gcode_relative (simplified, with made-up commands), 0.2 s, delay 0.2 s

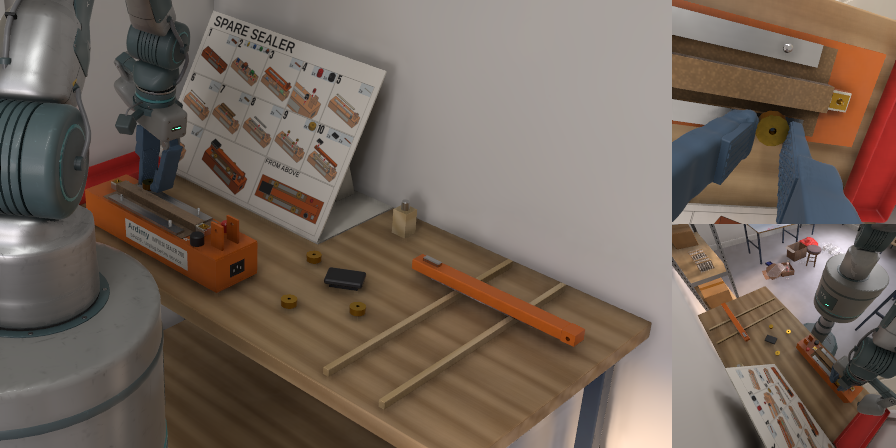R 435 414 84, -1 15 -99, -5 99 15, 22. Base. Camera -418 -1043 895, 58 67 -47, 77 -64 4

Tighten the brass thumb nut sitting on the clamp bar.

G91 G1 X0.1 Y-0.5 Z-0.6 A0.0 B0.0 C-0.4 S17.1
